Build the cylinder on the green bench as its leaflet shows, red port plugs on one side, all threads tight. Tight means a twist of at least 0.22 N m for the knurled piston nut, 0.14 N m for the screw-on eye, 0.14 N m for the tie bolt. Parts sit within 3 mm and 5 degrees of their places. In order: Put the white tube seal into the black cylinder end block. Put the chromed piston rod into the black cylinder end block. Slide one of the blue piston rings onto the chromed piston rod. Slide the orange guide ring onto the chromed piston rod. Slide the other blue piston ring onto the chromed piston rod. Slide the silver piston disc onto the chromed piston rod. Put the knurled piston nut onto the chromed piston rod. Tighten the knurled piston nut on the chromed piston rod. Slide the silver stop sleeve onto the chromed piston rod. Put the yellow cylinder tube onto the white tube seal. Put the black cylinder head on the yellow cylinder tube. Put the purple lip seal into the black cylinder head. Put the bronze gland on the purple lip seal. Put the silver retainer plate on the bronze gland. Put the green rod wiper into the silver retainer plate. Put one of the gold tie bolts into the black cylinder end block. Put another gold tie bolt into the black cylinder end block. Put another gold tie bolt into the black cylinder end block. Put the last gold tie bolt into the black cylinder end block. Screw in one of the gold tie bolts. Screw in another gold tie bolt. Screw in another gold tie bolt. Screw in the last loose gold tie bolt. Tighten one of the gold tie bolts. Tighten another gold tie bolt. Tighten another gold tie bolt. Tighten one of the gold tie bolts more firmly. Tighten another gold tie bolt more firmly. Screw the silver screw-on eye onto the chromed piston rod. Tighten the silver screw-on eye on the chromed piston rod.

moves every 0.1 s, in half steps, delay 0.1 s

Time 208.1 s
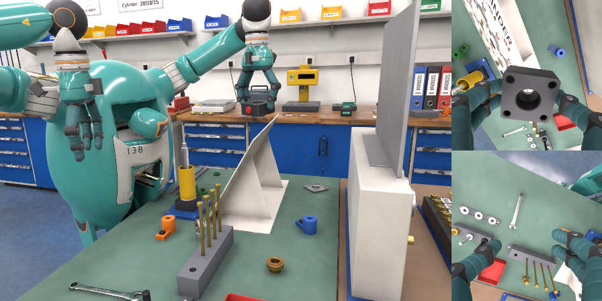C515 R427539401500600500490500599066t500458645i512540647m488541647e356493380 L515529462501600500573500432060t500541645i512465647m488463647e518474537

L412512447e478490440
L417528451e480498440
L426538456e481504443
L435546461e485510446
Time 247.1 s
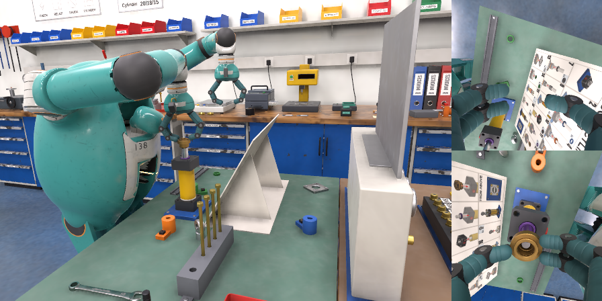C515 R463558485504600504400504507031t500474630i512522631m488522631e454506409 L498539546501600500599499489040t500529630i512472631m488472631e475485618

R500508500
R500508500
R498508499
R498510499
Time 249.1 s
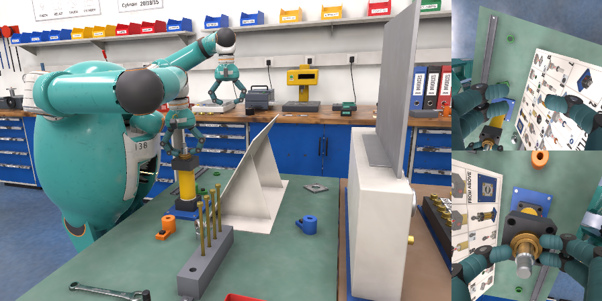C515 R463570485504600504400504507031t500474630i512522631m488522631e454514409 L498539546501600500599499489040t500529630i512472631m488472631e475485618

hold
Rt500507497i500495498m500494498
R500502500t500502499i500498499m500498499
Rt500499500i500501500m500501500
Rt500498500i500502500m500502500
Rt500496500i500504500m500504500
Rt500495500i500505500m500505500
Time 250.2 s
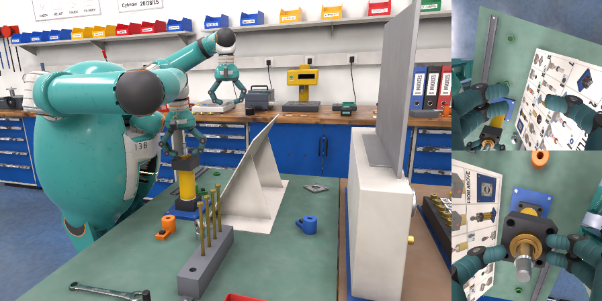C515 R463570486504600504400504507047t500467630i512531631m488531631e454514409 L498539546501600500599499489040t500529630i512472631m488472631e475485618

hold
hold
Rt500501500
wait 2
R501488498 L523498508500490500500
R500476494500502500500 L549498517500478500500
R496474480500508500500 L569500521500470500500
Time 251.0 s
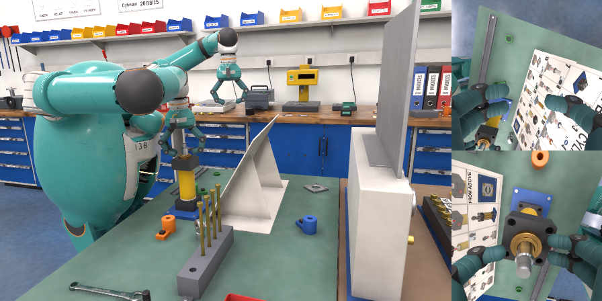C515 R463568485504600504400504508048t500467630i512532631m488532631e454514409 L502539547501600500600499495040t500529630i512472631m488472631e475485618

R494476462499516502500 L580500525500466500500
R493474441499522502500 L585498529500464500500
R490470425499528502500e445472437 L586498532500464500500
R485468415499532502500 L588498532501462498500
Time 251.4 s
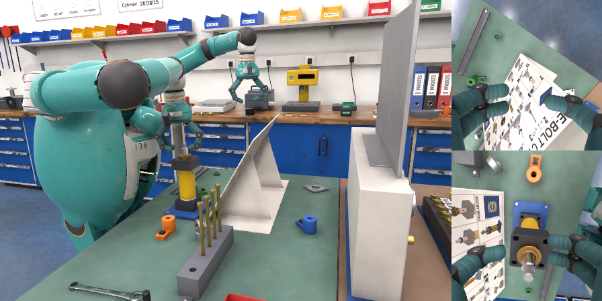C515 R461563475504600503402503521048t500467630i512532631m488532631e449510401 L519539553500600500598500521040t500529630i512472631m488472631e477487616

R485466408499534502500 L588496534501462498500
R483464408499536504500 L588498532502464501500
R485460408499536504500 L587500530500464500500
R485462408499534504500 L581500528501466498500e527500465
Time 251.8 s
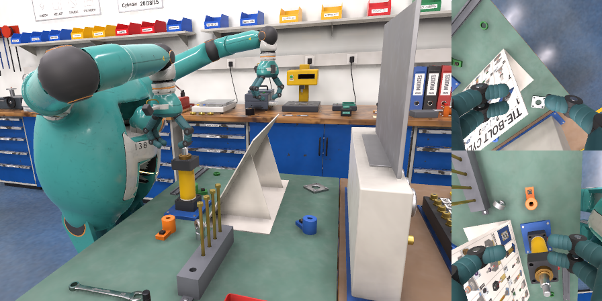C515 R458555455503600502411502546048t500467630i512532631m488532631e432504386 L539538560499600500588501548040t500529630i512472631m488472631e483488611

R484466410499534504500 L571498526501470498500e525498464
R484466410497534501500 L555496519501476498500
R485466413497534501500 L538502513503482499500
R488464418499532504500 L521500505
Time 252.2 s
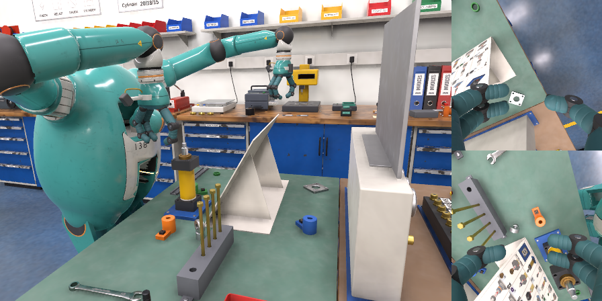C515 R454547435502600501427501568048t500467630i512532631m488532631e411499376 L553538565499600500576501565040t500529630i512472631m488472631e489489603

R490468425499530504500 L506500500501498498500
R491474440499524502500
R493480458499516502500
R498490476497508501500
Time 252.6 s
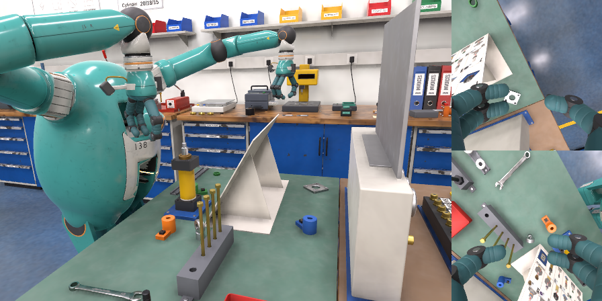C515 R452540420500600501442500581048t500467630i512532631m488532631e395496373 L555538566500600500574500567040t500529630i512472631m488472631e490489601

L502500501
hold
hold
B500500499
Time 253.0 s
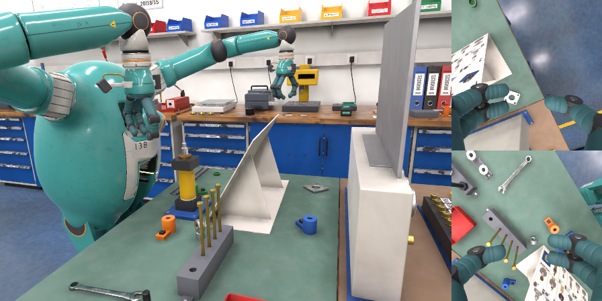C515 R452539418500600500444500583048t500467630i512532631m488532631e394496373 L555538566500600500574500567040t500529630i512472631m488472631e490489601

B501503491
B502507475
B503512459
B505515446
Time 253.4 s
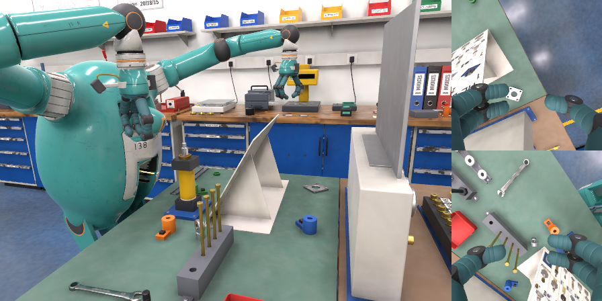C515 R448539417500600500448500585048t500467630i512532631m488532631e390495375 L559538559500600500578500563040t500529630i512472631m488472631e494489599

B506517438
B506518435
B506518438
B505515446
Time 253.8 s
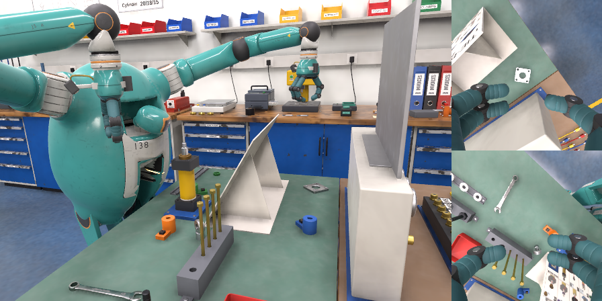C515 R435539415500600500465500594048t500467630i512532631m488532631e371495384 L571538534500600500588500547040t500529630i512472631m488472631e513489586

B504511459
L498500499 B502507475
hold
hold
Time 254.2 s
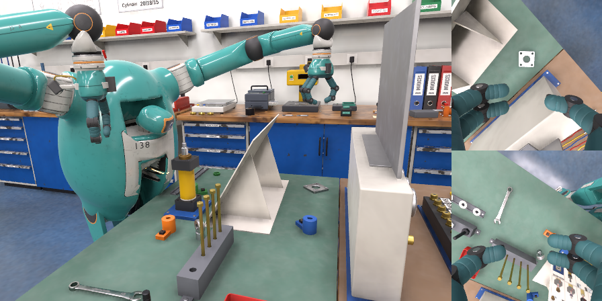C515 R428539416500600500475500597048t500467630i512532631m488532631e358495394 L576538519500600501593500537040t500529630i512472631m488472631e526489575

B500500500
Le499492497
Le493478496
Le490468492
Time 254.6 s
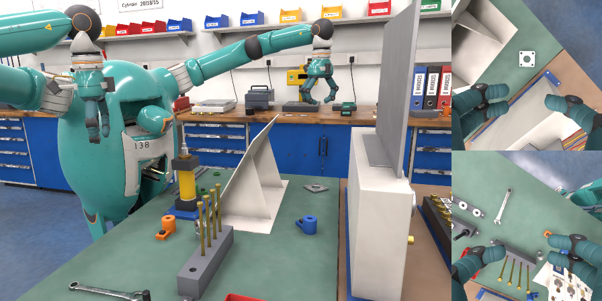C515 R428539416500600500475500597048t500467630i512532631m488532631e358495394 L575538519500600501593500537040t500529630i512472631m488472631e526489575

Le490470492
Le491472490
Le489470490
Le489472488
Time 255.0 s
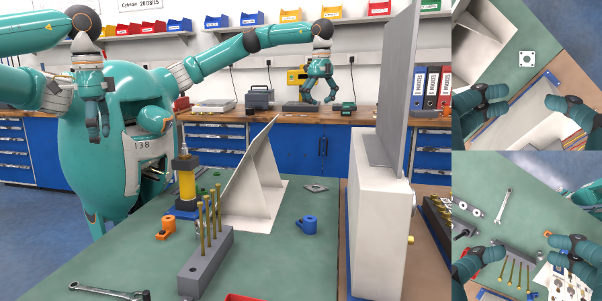C515 R427539416500600500475500597048t500467630i512532631m488532631e358495394 L575538519500600500593500537040t500529630i512472631m488472631e524482573

Le489474488
Le487468483
Le488470479
Le487472481
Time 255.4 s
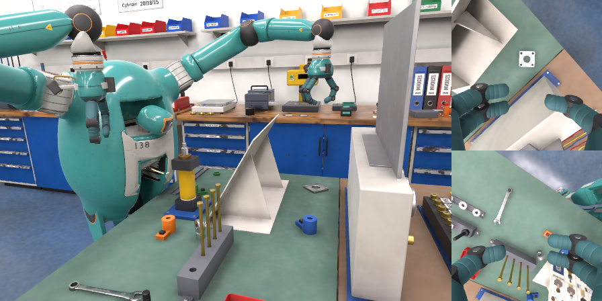C515 R428540416500600500475500597048t500467630i512532631m488532631e358496394 L575538519500600500593500537040t500529630i512472631m488472631e521476570

Le488474479
Le487474477
Le487476477
hold
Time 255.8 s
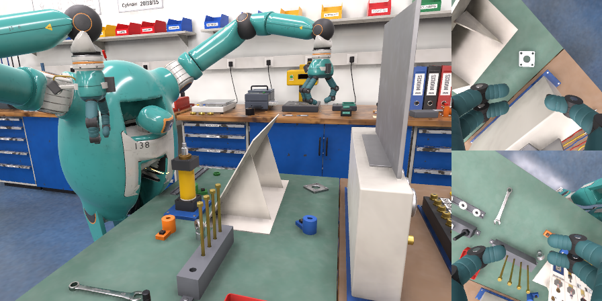C515 R428539416500600500475500597048t500467630i512532631m488532631e358496394 L576538519500600500593500537040t500529630i512472631m488472631e518470566

hold
hold
L500500500
hold
L500502500t500501500i500498500m500498500
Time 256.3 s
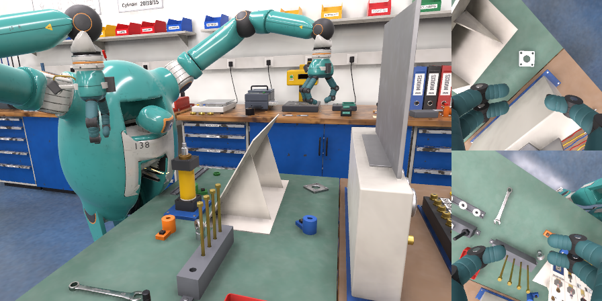C515 R428539416500600500475500597048t500467630i512532631m488532631e358496394 L575538519500600500593500537040t500529630i512472631m488472631e517468564

L500520500t500506504i500490508m500490508
L500546500t500510511i500487513m500488513e516526514
L501570503t500512513m500490511e528546524
L503586503i500495506m500495506e530554523
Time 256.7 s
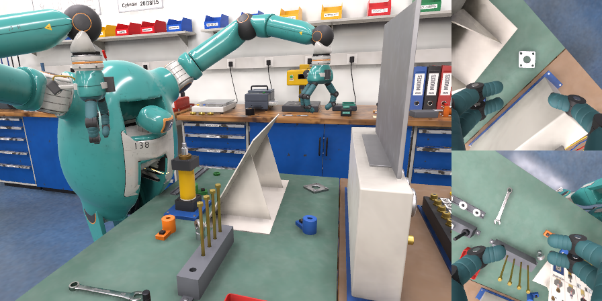C515 R427539416500600500475500597048t500467630i512532631m488532631e358496394 L575545519500600501593500537059t500537637i512461641m488461640e518470566

L499594504t500504504e528558522
L494596504e526560524
L494594504e521556518
L495598502
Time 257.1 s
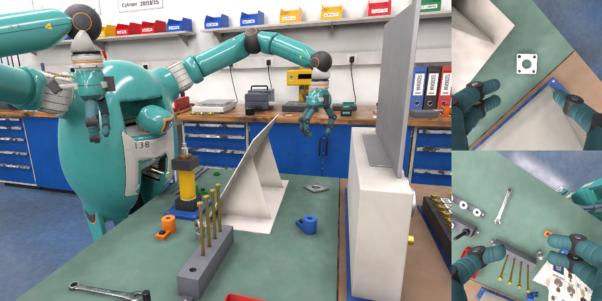C515 R428539416500600500475500597048t500467630i512532631m488532631e358495394 L575566520500600501593500537067t500543644i512458644m488458644e524483571

L496594501
L496596501
L496592501
L497584503
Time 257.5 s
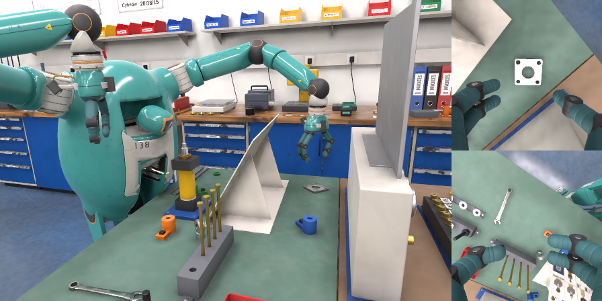C515 R428539416500600500475500597048t500467630i512532631m488532631e358495394 L574587520500600501593500537067t500543643i512458644m488458644e528493569

L499568504
L501550503
L502528501
L501510498
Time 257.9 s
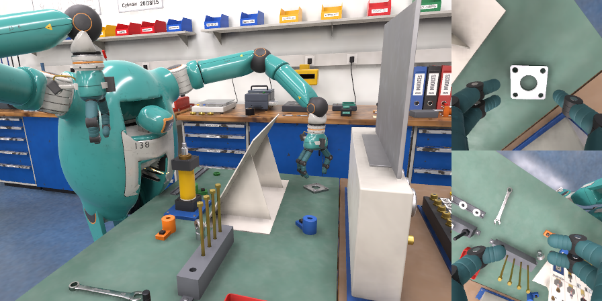C515 R428539416500600500475500597048t500467630i512532631m488532631e358495394 L574601521500600500593500537067t500543643i512458644m488458644e531501567

L500502500500498500500
hold
hold
L500514500
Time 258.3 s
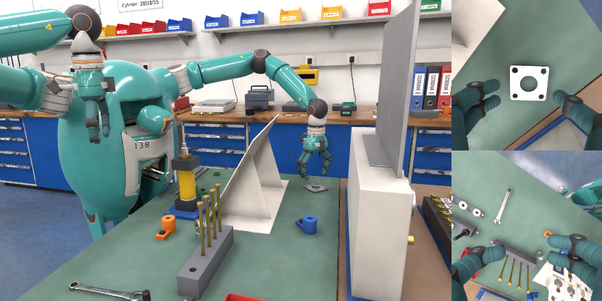C515 R428539416500600500475500597048t500467630i512532631m488532631e358495394 L574602521500600500592500538067t500543643i512458644m488458644e531502566

L503532499500498500500
L505542498500496500500
L503542497
L501534498
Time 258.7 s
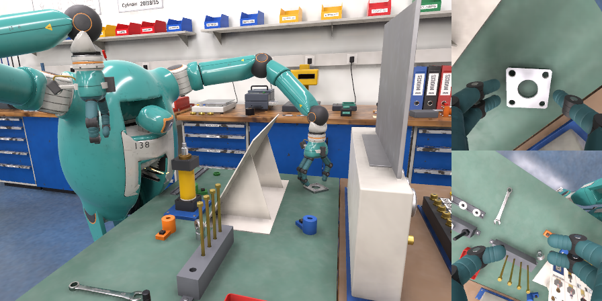C515 R428539416500600500475500597048t500467630i512532631m488532631e358495394 L575609521500600501592500540067t500543643i512458644m488458644e531506564

L499524497
L501518498
L501514498
L498514499
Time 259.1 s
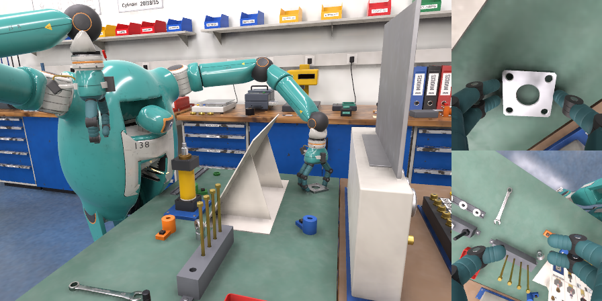C515 R427539416500600500475500597048t500467630i512532631m488532631e358495394 L575613520500600500592500540068t500543643i512458644m488458644e532509562

hold
L500514500i500499500
hold
Lt500499499i500502497m500502497
L500510500i500505494m500505494
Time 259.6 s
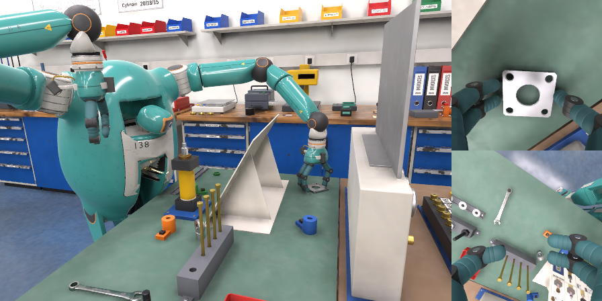C515 R427540416500600500475500597048t500467630i512532631m488532631e358496394 L575613520500600500592500540068t500543643i512458643m488458643e532510562

L500506500i500505493m500505493
Li500505493m500505493
Li500505493m500505493
Li500505494m500505494
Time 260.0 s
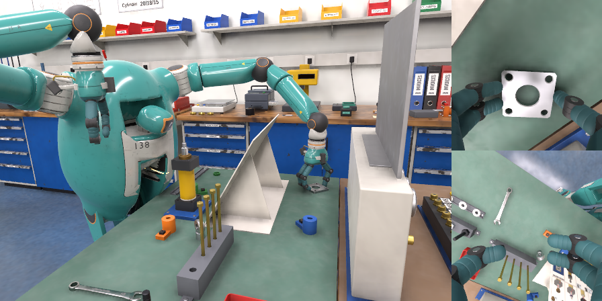C515 R427540416500600500475500597048t500467630i512532631m488532631e358496394 L575613520501600501592499540061t500542641i512464636m488464636e532510562

Lt500499499i500499500m500499500
L498504499499500502500t500489496i500504499m500504499
Lt500480492i500509497m500509497
Lt500474490i500515494m500515494
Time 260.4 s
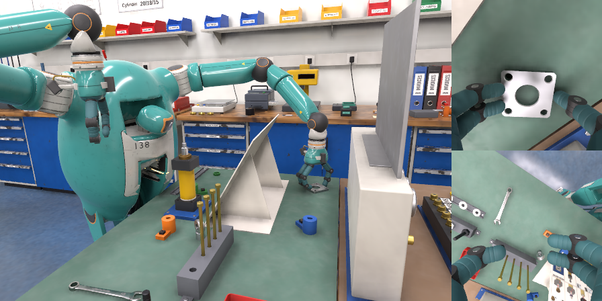C515 R428539416500600500475500597048t500467630i512532631m488532631e358495394 L575613520501600501592499540057t500541640i512467633m488467633e532510562

Lt500481493i500511496m500511496
Lt500493495i500508497m500508497
Lt500488490i500516497m500516497
L500494500t500494496i500509502m500509502
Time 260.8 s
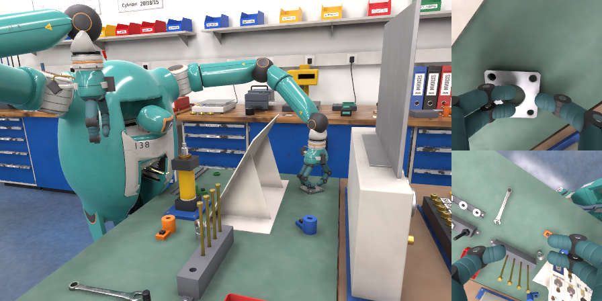C515 R427539416500600500475500597048t500467630i512532631m488532631e358495394 L575614520500600500592500540020t500518631i512481627m488481627e532510562

L500486500t500509509i500495509m500495509
L502482501t500527516i500473516m500473516
L502482501t500529514i500474512m500474512
L502488501i500480507m500480507
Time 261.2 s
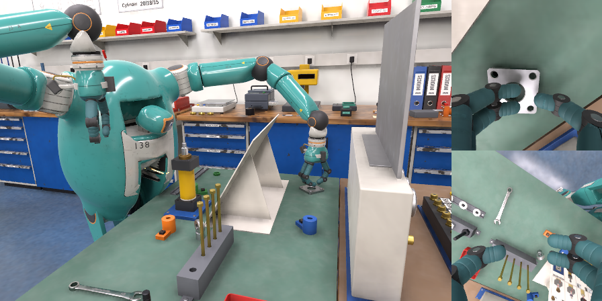C515 R428539416500600500475500597048t500467630i512532631m488532631e358495394 L575611520500600500592500540025t500523636i512480636m488480636e532508563

Li500489503m500489503
hold
hold
L498486499t500501499
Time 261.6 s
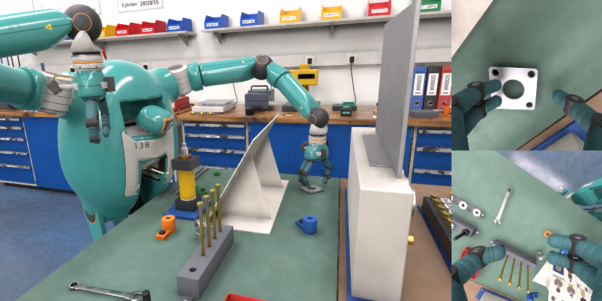C515 R428539416500600500475500597048t500467630i512532631m488532631e358495394 L575609520500600500592500540066t500542643i512460643m488459644e532507563

L498472499
L501464498
L502466501
L502462501e494472504
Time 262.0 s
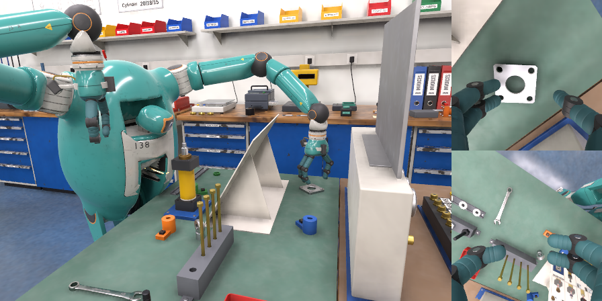C515 R428539416500600500475500597048t500467630i512532631m488532631e358495394 L575605520500600500592500540067t500543643i512459644m488459644e531504565

L500464500
L499494497
L498526499
L498526499
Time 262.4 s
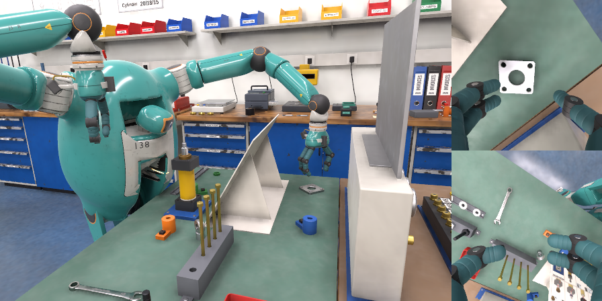C515 R427539416500600500475500597048t500467630i512532631m488532631e358495394 L575599520500600500592500540067t500543643i512459644m488459644e530500565

hold
hold
hold
L491516497
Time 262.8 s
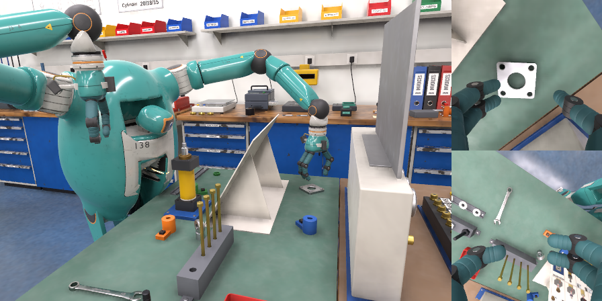C515 R428539416500600500475500597048t500467630i512532631m488532631e358495394 L575602520500600500592500540067t500543643i512459644m488459644e531502565

L484532492
L482538492500498500500
L483536494
L488534498
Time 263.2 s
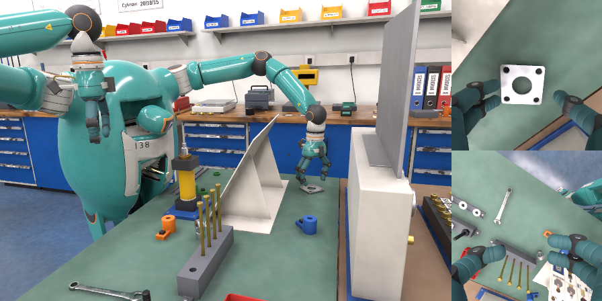C515 R428539416500600500475500597048t500467630i512532631m488532631e358495394 L572607519500600500591500541067t500543643i512459644m488459644e531504563

L494528498
L501522498
L503514499
L500512500
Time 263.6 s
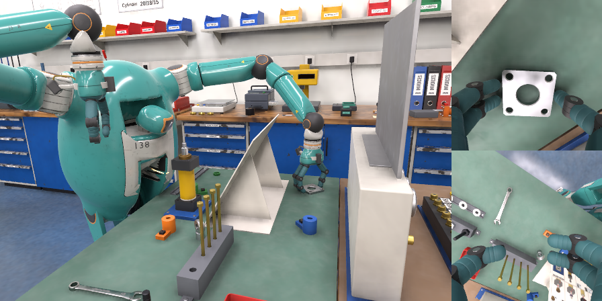C515 R427539416500600500475500597048t500467630i512532631m488532631e358495394 L570613518500600500591500541068t500543643i512458643m488458643e532507562

Li500500501
L500512500
hold
Lt500497498i500504495m500504495
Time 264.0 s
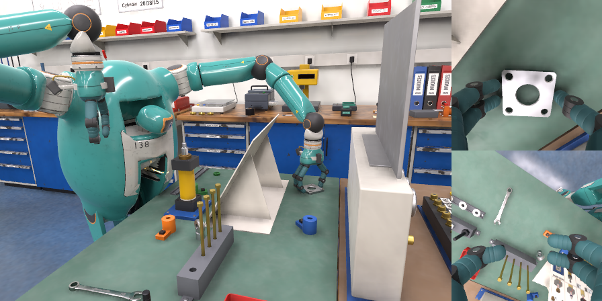C515 R427540416500600500475500597048t500467630i512532631m488532631e358495394 L570613518500600500591500541068t500544642i512458643m488458643e532508562

L500510500t500494493i500505493m500505493
L500506500m500505493
Li500499501m500499501
Lt500491502i500506501m500506501
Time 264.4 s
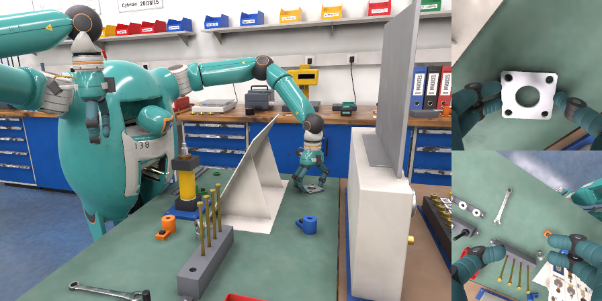C515 R428540416500600500475500597048t500467630i512532631m488532631e358496394 L570614518500600501591500541062t500542637i512462638m488462637e532508561

L499496497t500484502i500513500m500513500
Lt500478499i500519496m500519496
Lt500482498i500514497m500514497
Lt500487495i500508496m500508496
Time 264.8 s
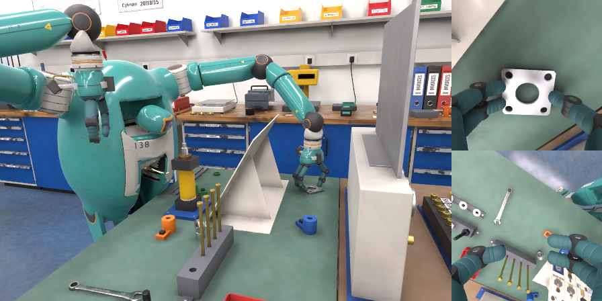C515 R427539416500600500475500597048t500467630i512532631m488532631e358495394 L570612518501600500591499541049t500534640i512467639m488467638e532507562

Li500508496m500508496
Lt500488495i500509496m500509496
Lt500487496
L499500504
L499494504t500485496i500511497m500511497
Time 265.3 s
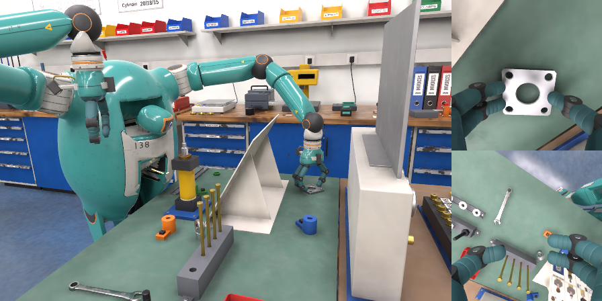C515 R427539416500600500475500597048t500467630i512532631m488532631e358495394 L571613518501600500591499541051t500535638i512466637m488466637e532507561

L499482502t500483493i500512495m500512495
L500470500
L500458500500506500500t500482492i500513495m500513495
L501444498500514500500t500480491i500513495m500513495
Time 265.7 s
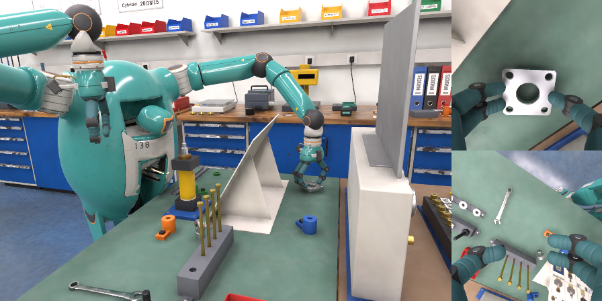C515 R428539416500600500475500597048t500467630i512532631m488532631e358495394 L570609518500600500591500541052t500535639i512467637m488467636e531505563

L501426498500524500500
L501410498500532500500
L501400498500534500500
L501396498499536502500
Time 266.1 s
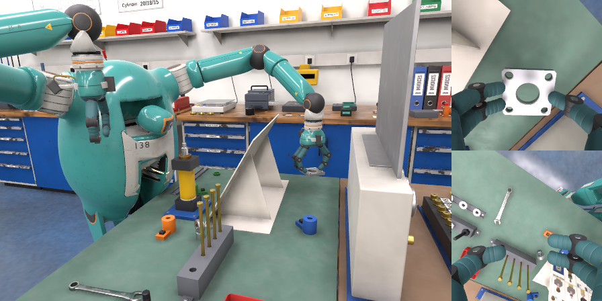C515 R428539416500600500475500597048t500467630i512532631m488532631e358495394 L571593518501600500597499525052t500535638i512466636m488466636e529496568

L500394500501538503500e483456519
L499394502502538501500e483458518
L498392499500538500500e483462518
L498394499500538500500e485468512
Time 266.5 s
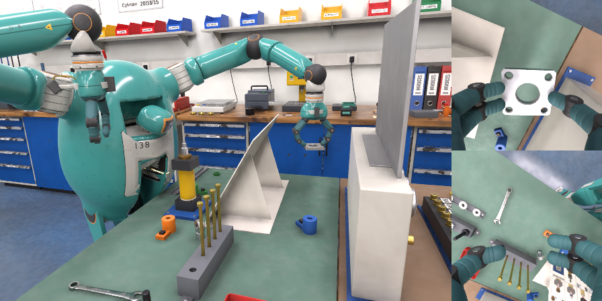C515 R428539416500600500475500597048t500467630i512532631m488532631e358496394 L571570518500600500600500496052t500535638i512466636m488466636e526487573

L501394498500538500500e485470506
L495400496502538501500e485470499
L472412490502542501500
L445428481500546500500
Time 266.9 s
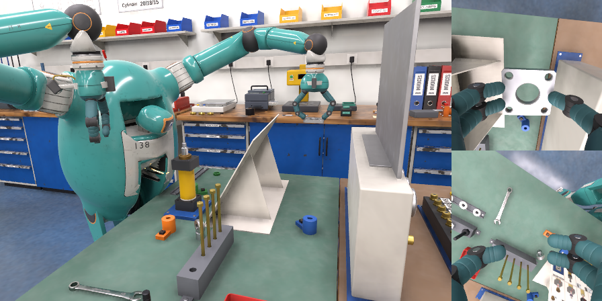C515 R428539416500600500475500597048t500467630i512532631m488532631e358495394 L570549518500600500596499471052t500535638i512466636m488466636e522480575

L421456477500544500500
L404482472500540500500
L401496468501538503500
L403500467501538503500
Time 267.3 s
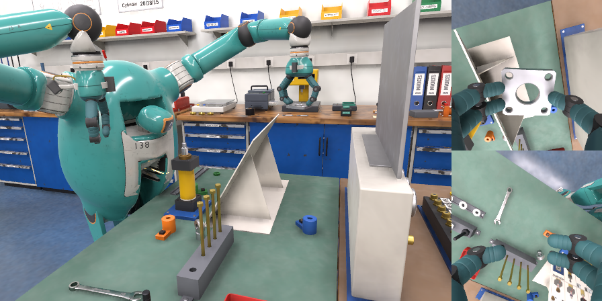C515 R428539416500600500475500597048t500467630i512532631m488532631e358495394 L553536513501600500578499438052t500535638i512466636m488466636e519475580

L401502468500538500500e492486497
L400500470500536500500e490480492
L400498470499536502500e493482483
L400500470499538502500e495484477
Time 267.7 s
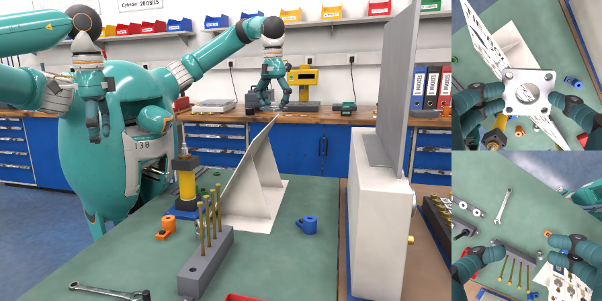C515 R428539416500600500475500597048t500467630i512532631m488532631e358495394 L532537506501600500557500418052t500535638i512466636m488466636e517472579

L402502471499538502500e496484475
L402496471499536502500e493480470
L400498472499536502500e493480459
L398500472499538502500e489476452
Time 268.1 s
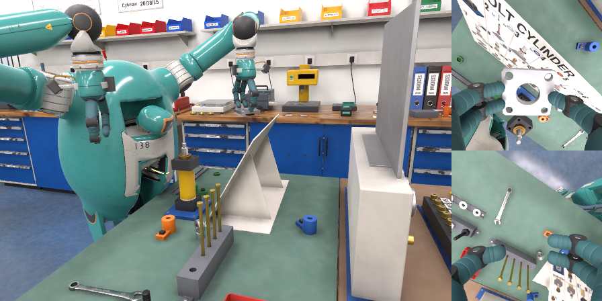C515 R428539416500600500475500597048t500467630i512532631m488532631e358495394 L509537500501600500531500405052t500535638i512466636m488466636e516468574

L400506470500538500500
L402512471500538500500t500480490
L404526472499538502500
L407540470499538502500
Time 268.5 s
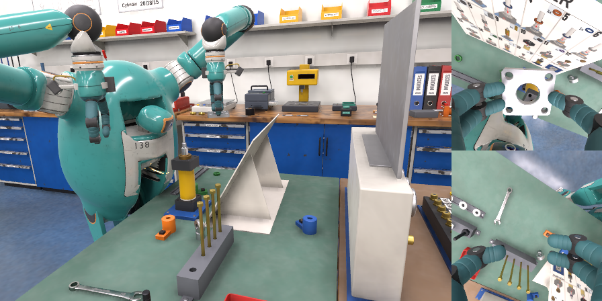C515 R428539416500600500475500597048t500467630i512532631m488532631e358495394 L487538493501600500503500400052t500535638i512466636m488466636e513463561

L415548471499536502500
L422548474499534502500e482500418
L445542481499526502500
L465534490500516500500
